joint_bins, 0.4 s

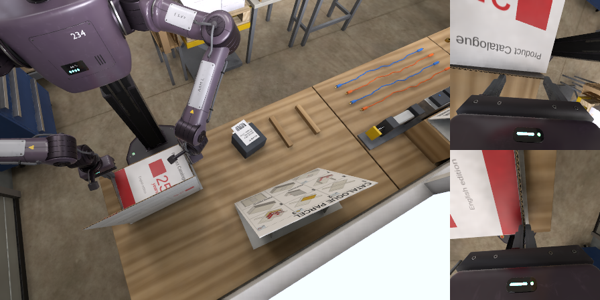R joints 94 38 -119 117 -65 -9 167, 371 -142 85, 0 0 -100, 1 -100 0, 2. L joints 99 37 -127 94 -60 26 64, 420 175 91, -33 -18 -93, -93 -10 35, 80. Torso joints 834. Base. Camera 803 160 908, -36 19 -91, 45 89 1

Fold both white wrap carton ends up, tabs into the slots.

128 128 128 127 128 129 127 98 128 128 128 128 128 128 128 187 128 128 128 128
